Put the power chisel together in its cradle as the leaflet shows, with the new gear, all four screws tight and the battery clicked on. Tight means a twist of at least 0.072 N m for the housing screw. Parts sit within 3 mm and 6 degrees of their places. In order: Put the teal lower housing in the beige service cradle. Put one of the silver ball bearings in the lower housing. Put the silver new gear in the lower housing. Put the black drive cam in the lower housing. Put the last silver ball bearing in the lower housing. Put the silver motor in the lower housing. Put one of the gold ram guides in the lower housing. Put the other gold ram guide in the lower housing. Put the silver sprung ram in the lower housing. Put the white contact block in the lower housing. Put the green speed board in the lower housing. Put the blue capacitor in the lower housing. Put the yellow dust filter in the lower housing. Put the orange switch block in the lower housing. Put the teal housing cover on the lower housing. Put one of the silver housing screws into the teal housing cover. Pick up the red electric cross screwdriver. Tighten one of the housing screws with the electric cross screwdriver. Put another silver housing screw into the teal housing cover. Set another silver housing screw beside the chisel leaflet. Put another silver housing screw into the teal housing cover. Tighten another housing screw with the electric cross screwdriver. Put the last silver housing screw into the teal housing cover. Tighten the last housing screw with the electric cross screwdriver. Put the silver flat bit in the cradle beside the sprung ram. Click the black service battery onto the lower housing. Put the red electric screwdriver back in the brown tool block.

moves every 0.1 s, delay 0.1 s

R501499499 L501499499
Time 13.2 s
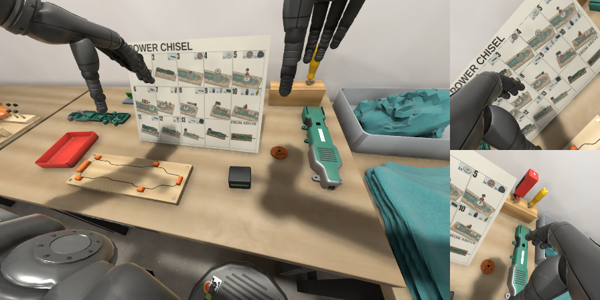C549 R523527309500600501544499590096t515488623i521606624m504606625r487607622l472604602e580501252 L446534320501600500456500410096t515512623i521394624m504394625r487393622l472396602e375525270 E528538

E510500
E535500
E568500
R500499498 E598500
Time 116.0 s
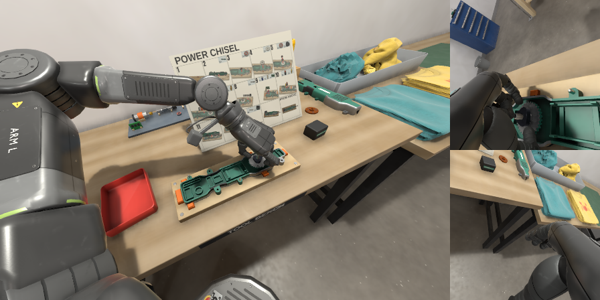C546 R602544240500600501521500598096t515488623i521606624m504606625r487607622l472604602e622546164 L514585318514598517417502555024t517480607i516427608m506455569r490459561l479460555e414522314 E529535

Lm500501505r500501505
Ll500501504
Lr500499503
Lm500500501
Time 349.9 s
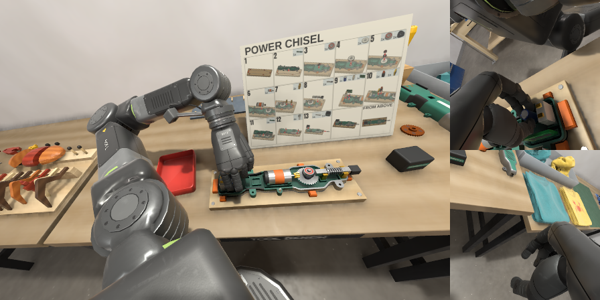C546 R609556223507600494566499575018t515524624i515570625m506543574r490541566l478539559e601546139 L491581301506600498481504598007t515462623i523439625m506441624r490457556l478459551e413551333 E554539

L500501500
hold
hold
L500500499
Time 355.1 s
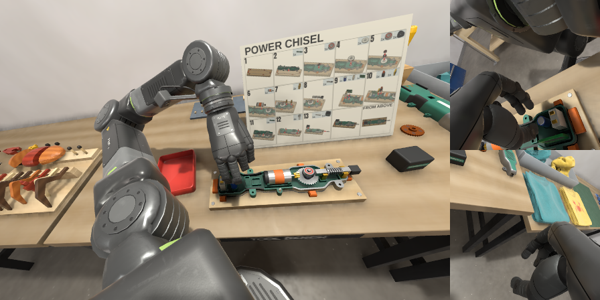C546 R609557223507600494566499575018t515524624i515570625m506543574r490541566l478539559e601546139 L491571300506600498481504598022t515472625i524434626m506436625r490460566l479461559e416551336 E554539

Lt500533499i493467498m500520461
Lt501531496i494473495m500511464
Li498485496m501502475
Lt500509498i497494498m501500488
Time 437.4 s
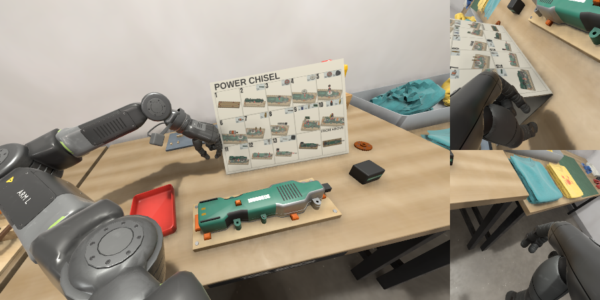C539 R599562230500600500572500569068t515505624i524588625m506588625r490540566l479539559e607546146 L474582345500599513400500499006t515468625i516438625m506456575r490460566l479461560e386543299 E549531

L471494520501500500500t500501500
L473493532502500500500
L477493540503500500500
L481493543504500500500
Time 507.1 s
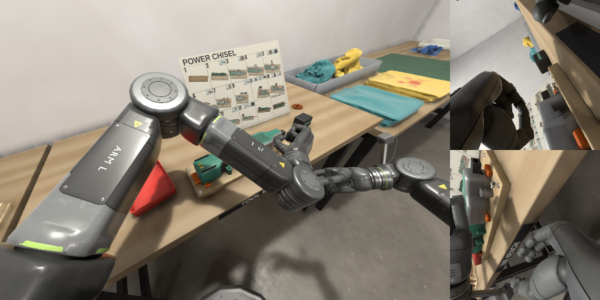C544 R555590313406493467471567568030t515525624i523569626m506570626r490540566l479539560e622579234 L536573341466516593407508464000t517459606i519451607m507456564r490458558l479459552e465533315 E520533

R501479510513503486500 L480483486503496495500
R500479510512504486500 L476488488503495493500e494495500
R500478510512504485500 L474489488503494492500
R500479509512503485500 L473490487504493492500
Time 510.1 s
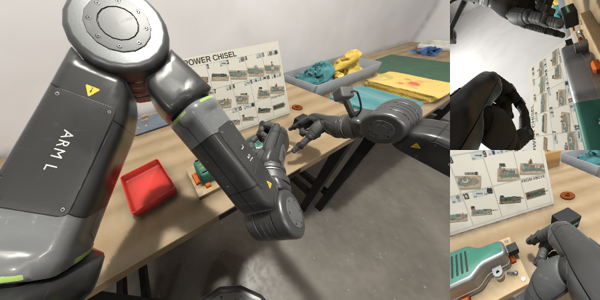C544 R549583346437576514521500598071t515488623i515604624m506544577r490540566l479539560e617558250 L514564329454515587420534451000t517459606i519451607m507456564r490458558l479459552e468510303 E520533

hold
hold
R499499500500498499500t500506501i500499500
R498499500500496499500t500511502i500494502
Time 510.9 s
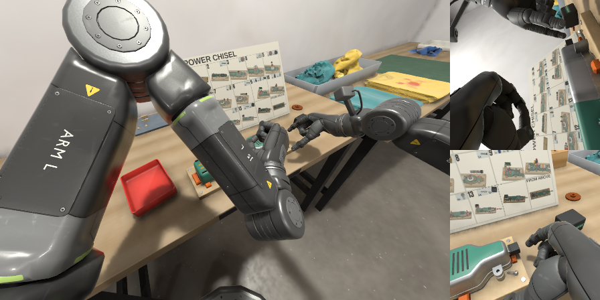C544 R549584347437577509513499599048t515504625i515591626m506543574r490540566l479539560e616559251 L514564329454515587420534451000t517459606i519451607m507456564r490458558l479459552e468510303 E520533

R497501502500493500500t500513500i500488500
R497502501500493500500t500512500i500489500
R496504501500494500500t500510500i500489500
R495506502500495500500t500509500i500488500
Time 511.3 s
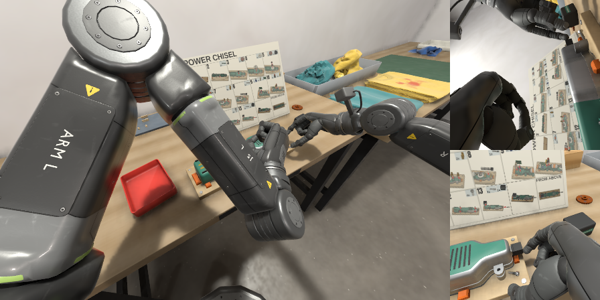C544 R548585347436577502503500600028t515518625i515578626m506543574r490540566l479539560e614561253 L514564329454515587420534451000t517459606i519451607m507456564r490458558l479459552e468510303 E520533

R494507501500495500500t500509500i500500499e496503506
R493507499500495500500t500510500i500502500 Lt501496499
R494504499500496500500t500504499i501491499l500500499
R495502500t500505498i501488499m500500498r500500498l500500498
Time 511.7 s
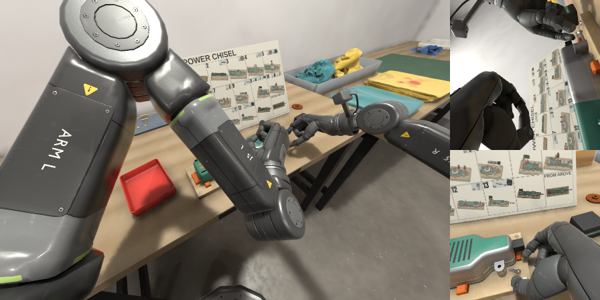C544 R547587347436577498497499600014t515529625i515573625m506543574r490540566l479539560e613561254 L514564329454515587420534451000t517459606i519451607m507456564r490458558l479459552e467509303 E520533

Rt501506498i502486498m500500497r500500497l500500497 Lm500500501
Rt500507498i501489498m500500497r500500497 Li500502499m500500502r500500501l500500501
Rt501507498i501492498m500500497r500500497l501500498 Ll500501501
Rt501507498i501493498m500500497l500501498 Lm500500502r500500501l500501501
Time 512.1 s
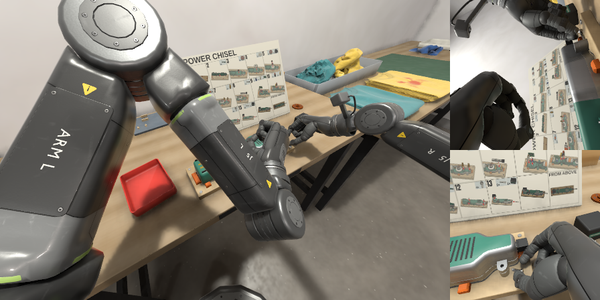C544 R546588347436576497495500600000t516536622i516557623m506543571r490540563l479539557e613562255 L514564329454515587420534451000t517458606i519451607m507456565r490458558l479459553e468509303 E520533

Rt499494502i498507502m500500504r500500504l500500503 Lr500500501l500501501
Rt499497502i499503502m500500504r500500504
Rt500506498i501494498m500501501r500501501l500500501 Lm500500501r500501501
Rt500501500i500500501m500501501r500500501l500500501 Ll500500501
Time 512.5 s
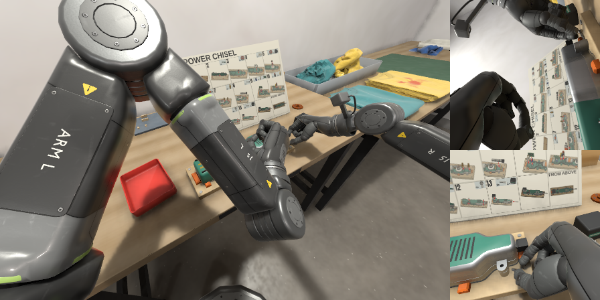C544 R546588347436576497495500600001t515535623i516558624m506543573r490540565l479539559e613562255 L514564329454515587420534451000t517458606i519451607m507456567r490458559l479460554e468509303 E520533

Rt500495502i499506502
hold
hold
hold
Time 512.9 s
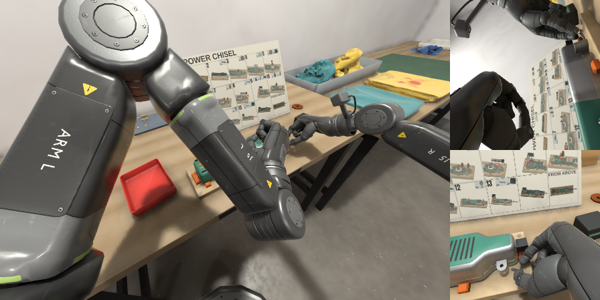C544 R546588347436576497496500600005t515532625i515561626m506544574r490540566l479539560e613562255 L514564329454515587420534451000t517458606i519451607m507456567r490459560l479460555e468509303 E520533

Ri500501500
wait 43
R499501498
R499503498
R499503498
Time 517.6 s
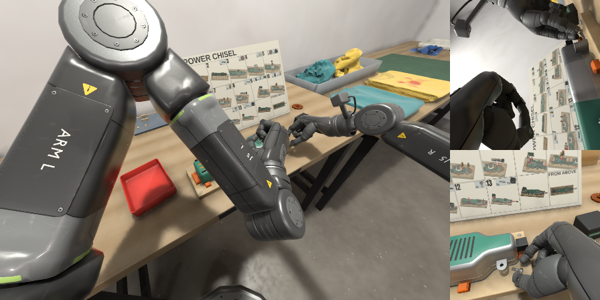C544 R546589347436576497496500600006t515532625i516562625m506544574r490540566l479539560e613562254 L514564329454515587420534451000t517458606i519451607m507456567r490459560l479460555e467509303 E520533

R499502499
R499501499
hold
hold
Rt499499500
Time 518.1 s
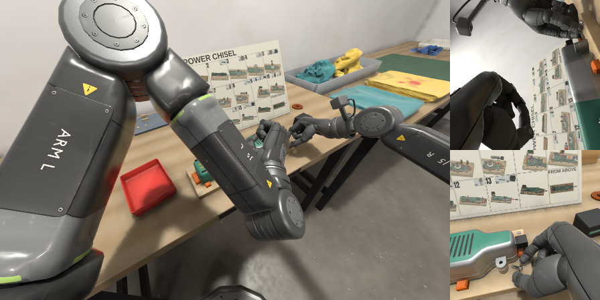C544 R546589347436576497496500600006t516532624i516562625m506544574r490540566l479539560e613563254 L514564329454515587420534451000t517458606i519451607m507456567r490459560l479460555e468509303 E520533

L499499500
Rt498499500
hold
hold
hold
Rt498499500
Rt497499500
hold
hold
hold
Rt497498500
hold
hold
hold
hold
hold
hold
Rt497498500
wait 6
Rt496498500
hold
R499501500
R499502500
hold
hold
Rt497498501i500499500
Rt499504500i500495500
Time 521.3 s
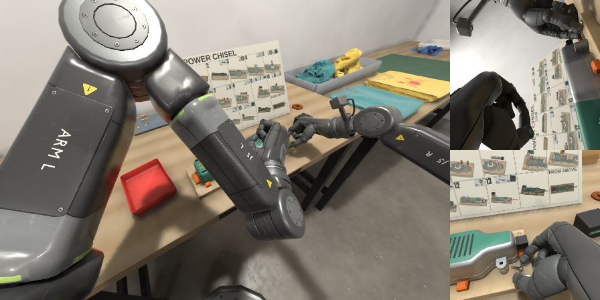C544 R546589347435576497496500600007t515531624i516562625m506544574r490540566l479539560e613563255 L514564329454515587420534451000t517458606i519451607m507456567r490459560l479460555e468509303 E520533

Rt500504500
Rt500505500i501495500
R498502500t499505500i501495500
Rt499505500i501495500
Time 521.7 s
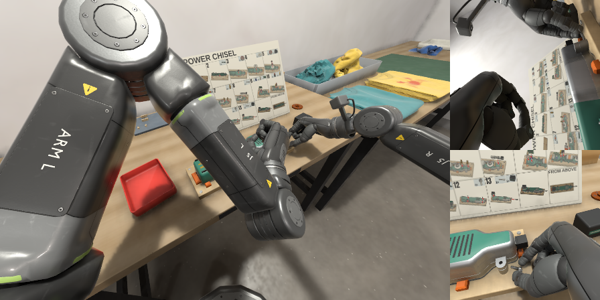C544 R546589347435576497495500600001t517534625i516556626m506544574r490540566l479539560e613563255 L514564329454515587420534451000t517458606i519451607m507456567r490459560l479460555e467509303 E520533

Rt498506500i500495500
Rt498502499i500498499
Rt498504498i500496498m500500499r500500499l500500499
Rm500500498r500500498l500500498
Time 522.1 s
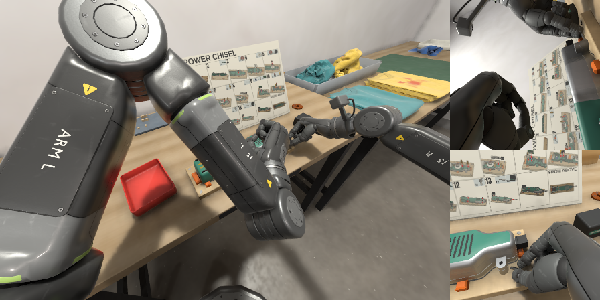C544 R546589348435576498495499600000t517535625i516552626m506544574r490540566l479539559e613563255 L514564329454515587420534451000t517458606i519451607m507456567r490459560l479460555e467509303 E520533

Ri500499499m500500497r500500497
Rr500501498l500500498
hold
hold
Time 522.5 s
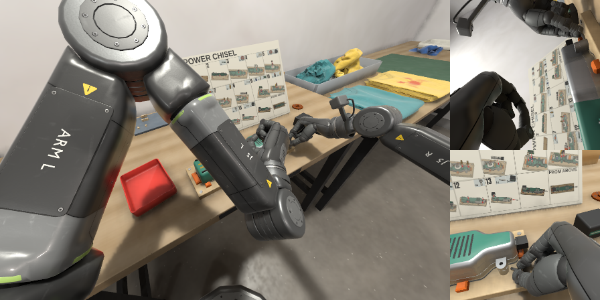C544 R546589348435576498496499600000t517534625i517551625m506544571r490541563l479539557e613563255 L514564329454515587420534451000t517458606i519451607m507456567r490459560l479460555e467509303 E520533

R499499499
R500496499
R501492499
R501491498t500505499i500501500m500500499r500500499
R500493498t500505500i500499500
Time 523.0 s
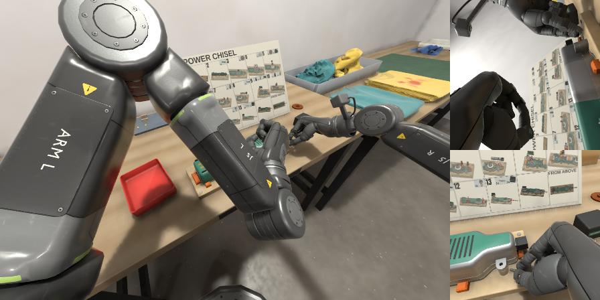C544 R546587347436577497496500600000t515538624i517548624m506544571r490541563l479539557e613562254 L514564329454515587420534451000t517458606i519451607m507456567r490459560l479460555e467509303 E520533

Rt500505500
hold
Ri500499500
Rm500500501r500500501
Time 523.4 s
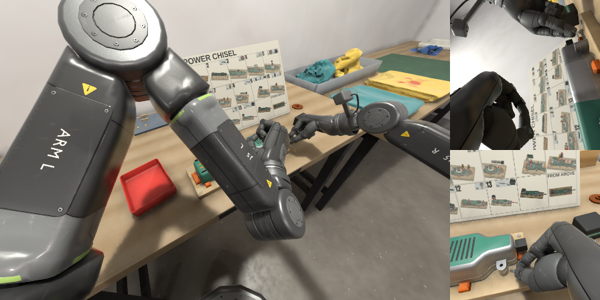C544 R546587347436576497496500600000t515540624i517549625m506544570r490541562l479539557e613561254 L514563329454515587420534451000t517458606i519451607m507456567r490459560l479460555e467509303 E520533

hold
Ri500500501m500500502l500500501
Rr500500501
Rt500501500i500502501r500499501l500500501
Rt500499500i499503501m500500502r500500502l500500502
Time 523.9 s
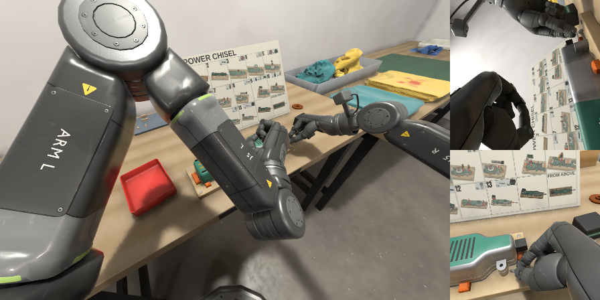C544 R546587347436576497496500600000t515541624i517551625m506544572r490541564l478539558e613561254 L514563329454515587420534451000t517458606i519451607m507456567r490459560l479460555e467509303 E520533

R498500500t500492500i499509500r500500502
R497501500t500498500i500502500m500500502r500500502
R498502500t500494500i499507499
R498502499t500495500i499505500
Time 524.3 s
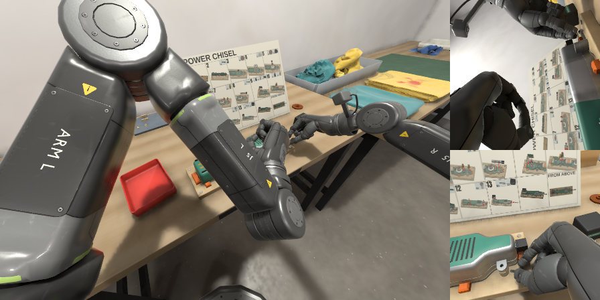C544 R546587347436576497495500600000t515537624i516556626m506544574r490540566l478539559e613562254 L514564329454515587420534451000t517458606i519451607m507456567r490459560l479460555e467509303 E520533

R499502500i499505500
R499502500
hold
hold
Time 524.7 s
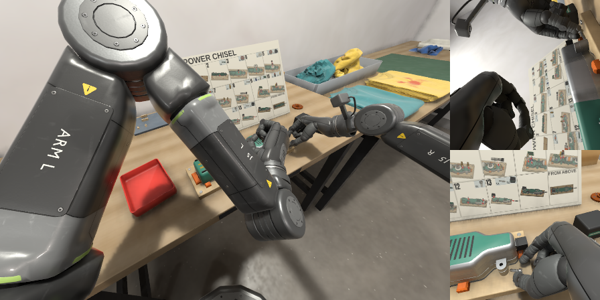C544 R546589347436576497495500600006t515532624i515561626m506544574r490540566l478539559e613562255 L514564329454515587420534451000t517458606i519451607m507456567r490459560l479460555e467509303 E520533

hold
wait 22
R498500499500497500500
R497501498500494500500
R498503498
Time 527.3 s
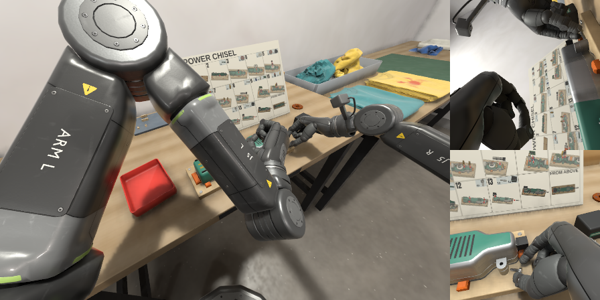C544 R545589347436576494491500600006t515532624i515561626m506544574r490540566l478539559e612563255 L514564329454515587420534451000t517458606i519451607m507456567r490459560l479460555e467509303 E520533

R499503499
R499504499
R498505499
hold
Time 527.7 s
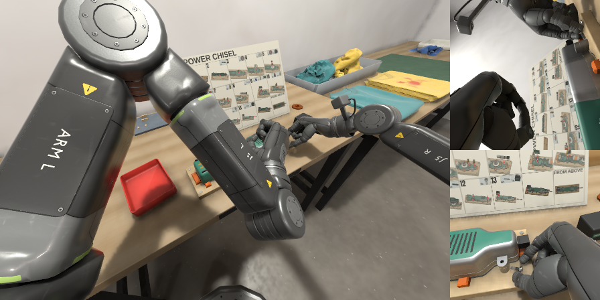C544 R546589347436576494490499600006t516532624i516561626m506544574r490540566l478539559e612564256 L514564329454515587420534451000t517458606i519451607m507456567r490459560l479460555e468509304 E520533

hold
Ri500501499
Rt498500500
hold
Ri499503500
R498504499t498504499i500498500m500500499r500500499
Rt499508498i501493499m500500497r500500497l501500498
Rt499511497i501490498
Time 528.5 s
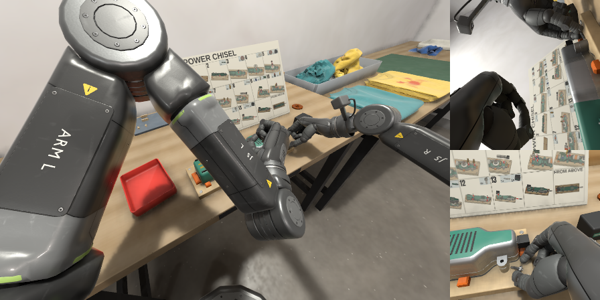C544 R546590347436576494490499600002t517535624i516560625m506544573r490540565l479539559e612564256 L514564329454515587420534451000t517458606i519451607m507456567r490459560l479460555e467509304 E520533

Rm500500497r500500497l501500497
Rt498503499i500497499m500500497r500500497
Rt498495501i499505501m500500497r500500497l500500498
Rr500501498l500501499
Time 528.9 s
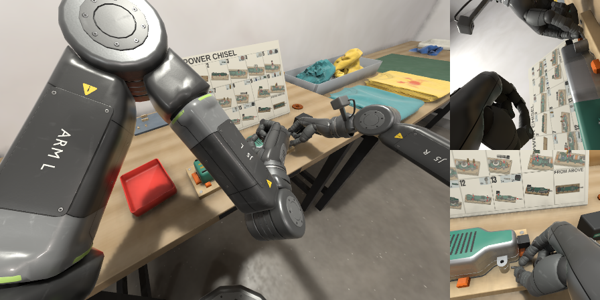C544 R545590347436576494490499600000t517538623i516557624m506544569r490540561l479539556e612564255 L514564329454515587420534451000t517458606i519451607m507456567r490459560l479460555e468509303 E520533

Rm500499501r500501501l500500501
Rm500499503r500500503l500500502
Rt498498501i499503501
Ri500502501
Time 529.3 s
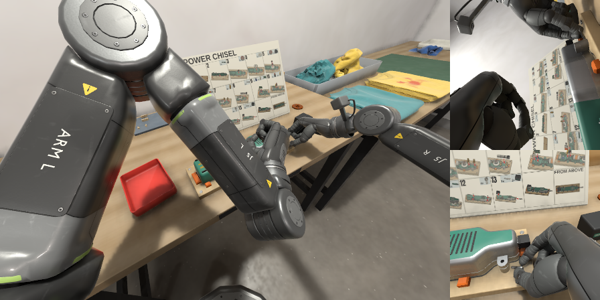C544 R545590347436576494490499600000t517537623i516558624m506543571r490541563l479540557e612564255 L514564329454515587420534451000t517458606i519451607m507456567r490459560l479460555e468509303 E520533

Rt499499501
Rm500500499r500500499
Rt498498501
hold
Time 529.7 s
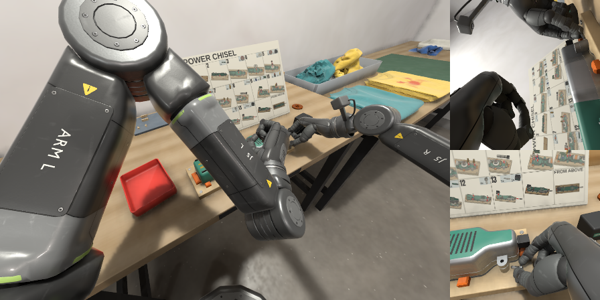C544 R546590347436576494490499600000t517538623i516558624m507543571r490541563l479540557e612564255 L514564329454515587420534451000t517458606i519451607m507456567r490459560l479460555e467509303 E520533

Rm500500501r500500501
hold
Rl500500501
hold
Ri499502501m500500501r500500501
hold
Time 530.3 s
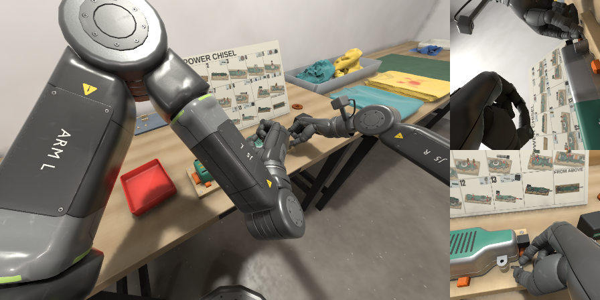C544 R546590347435576494490499600000t517537624i516558625m507543573r490540565l479540558e612564255 L514564329454515587420534451000t517458606i519451607m507456567r490459560l479460555e468509303 E520533

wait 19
R499502499 L496499494500499499500e506491492
R499500499 L492500489499499497500e510484485
R499499499 L489500484499499495500e513480480
Rt499496500i500503500 L487500482500499495500e514481478
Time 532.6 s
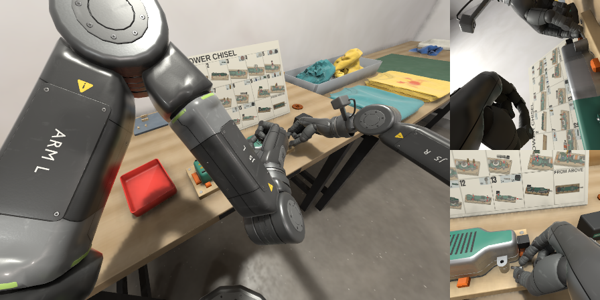C544 R546590347436576494490499600000t516537624i516559625m507543573r490540565l479540558e612564255 L512564327453517587421536450000t517458606i519451607m507456567r490459560l479460555e471504298 E520533

Rt499496500 L486500480500498495500e515483476
L487499481499498495500e513485478
L490498485499499495500e509488483
Rt499499500i500499500 L493498490500499497500e506493489
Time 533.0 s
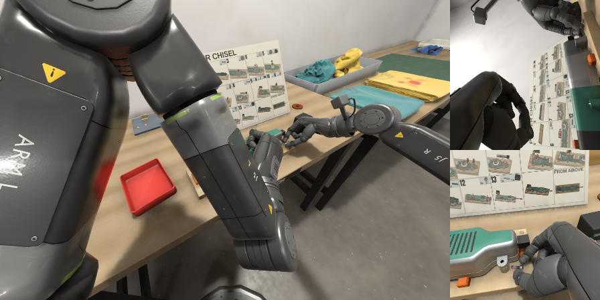C544 R546590347436576494490500600003t516534624i516561625m507543573r490540565l479540558e612564255 L507564319453521586425542449000t517458606i519451607m507456567r490459560l479460555e476498289 E520533

Rt499498501i499501501m500500502r500500502l500500501 L496500495
L498499498
Rl500499501
hold
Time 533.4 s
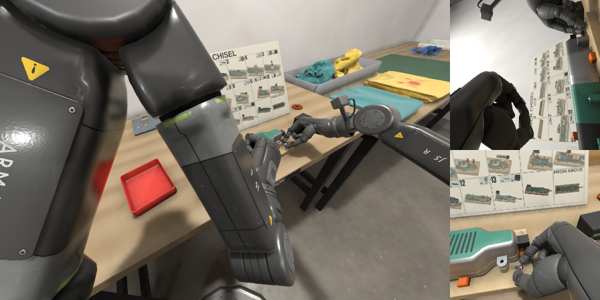C544 R546590347436576494490500600004t516533624i515561626m507543574r490540566l479540559e612564256 L506564317453522586426543449000t517458606i519451607m507456567r490459560l479460555e477497288 E520533

Rt499498500
Ri500502500
Rt499497500 L499500499
L500500499
Rt498497501
hold
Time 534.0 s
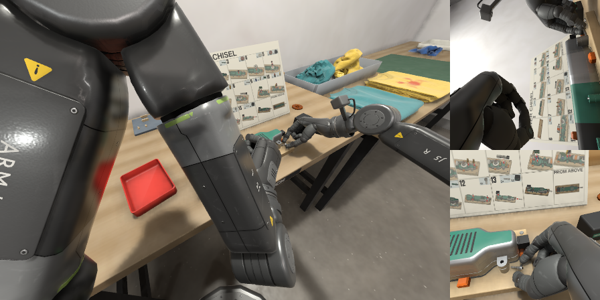C544 R546590347436576494490500600006t516532624i516562626m507543575r490540566l479539559e612564256 L506564317453522586426543448000t517458606i519451607m507456567r490459560l479460555e477497288 E520533

hold
Rt498500500i500498500
Rt499505500i500495500
Ri500494500
Rt499505500i500494500
Rt499506500i501494500
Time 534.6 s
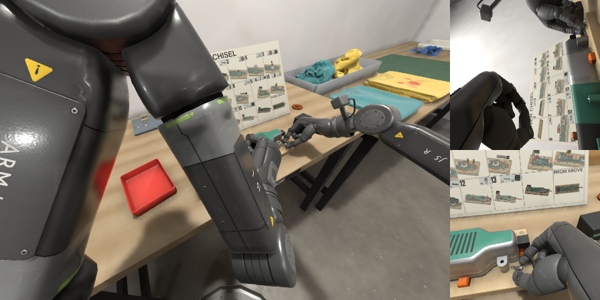C544 R546590347436576494490500600000t516535625i516557626m507543575r490540566l479539559e612564256 L506564317453522586426543448000t517458606i519451607m507456567r490459560l479460555e477497288 E520533

Rt499506499i501494499
Rt499503499i501496499
Rt499504498i501496498m500500498r500500498l500501499
Rm500500497r500500497l500501498
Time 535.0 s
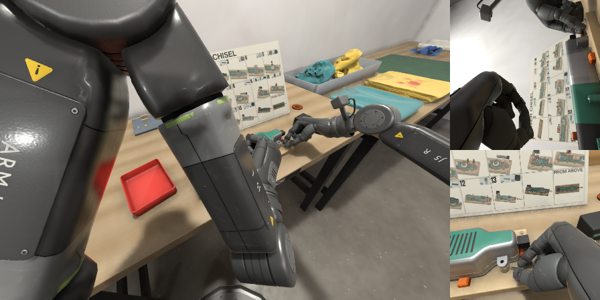C544 R546590347436576494490500600000t516537625i517554626m507543574r490540566l479539559e612564256 L506564317453522586426543448000t517458606i519451607m507456567r490459560l479460555e477497288 E520533

Ri500497499
Rm500500498r500500498
hold
hold
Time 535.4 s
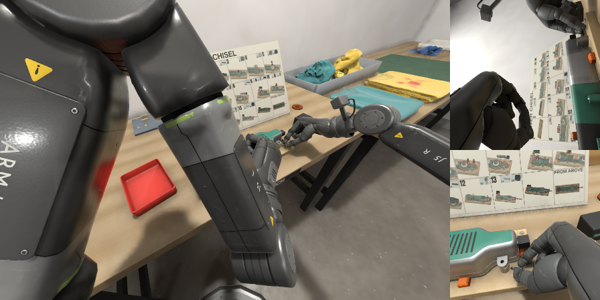C544 R546590347436576494490500600000t516537625i516555626m507543571r490540563l478540557e612564256 L506564317453522586426543448000t517458606i519451607m507456567r490459560l479460555e477497288 E520533

R499500499500501499500
R499500498500507499500
R499500496500514499500
R498500495500519500500
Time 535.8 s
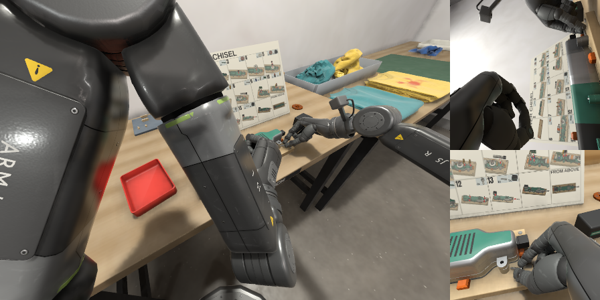C544 R546590347436577500500500600000t516538624i516555626m507543571r490540563l478540557e614562254 L506564317453522586426543448000t517458606i519451607m507456567r490459560l479460555e477497288 E520533

R497500495500519500500
R497500495500519500500
R497501494500519500500
R497501494500519500500
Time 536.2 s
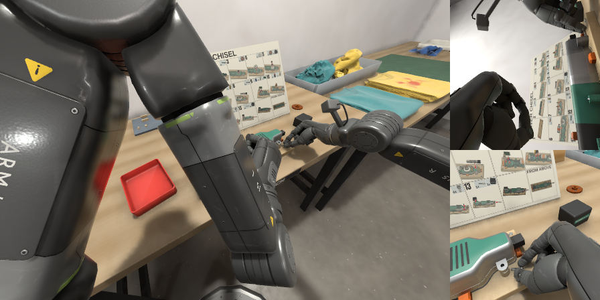C544 R545590346439576520530499595000t516538624i516555626m507543571r490540563l478540557e616559251 L506564317453522586426543448000t517458606i519451607m507456567r490459560l479460555e477497288 E520533

R496501494499519500500e498497502
R496501495499519500500t500502500m500500499l500500499
R496501495500519499500
R496501495500519499500
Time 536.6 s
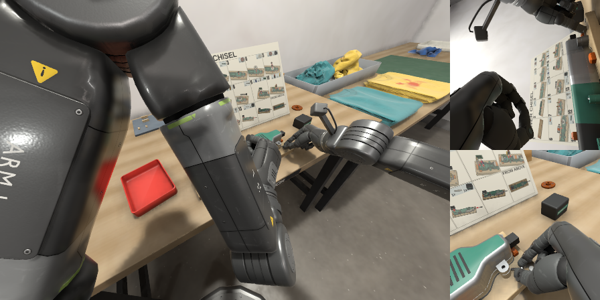C544 R545590346445577533552500586000t516538625i516555626m507543570r490540563l478540557e615559252 L507565317453522586426543448000t517458606i519451607m507456567r490459560l479460555e478498289 E520533

R496501495500519500500
R495500495500519500500
R496500495500517500500
R496500496500511500500
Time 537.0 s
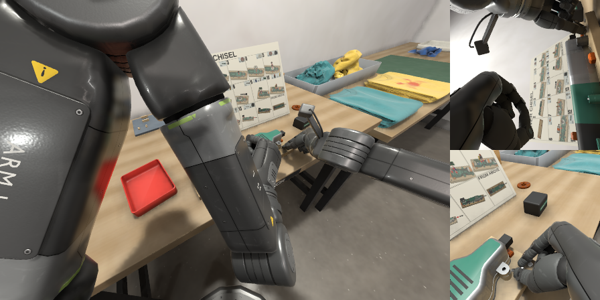C544 R545590344455576547572499570000t516538625i516555626m507543570r490540563l478540557e611560257 L507565317453522586426543448000t517458606i519451607m507456567r490459560l479460555e478498288 E520533

R498500497
hold
hold
hold
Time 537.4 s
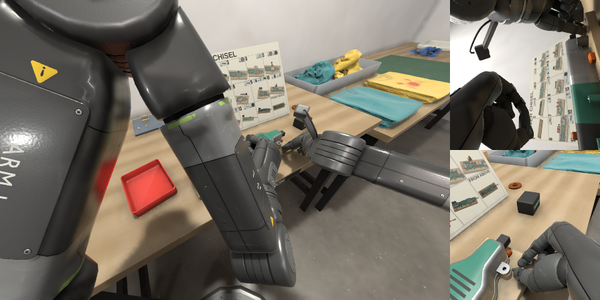C544 R545590344457576548575499567000t517538625i516555626m507543570r490540563l478540557e611560258 L507565317453522586426543448000t517458606i519451607m507456567r490459560l479460555e478498288 E520533

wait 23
Rt499501499
Rt499500500i500499500
Rt500499500i500501500
Rt500499500
Rt500498500i500502500
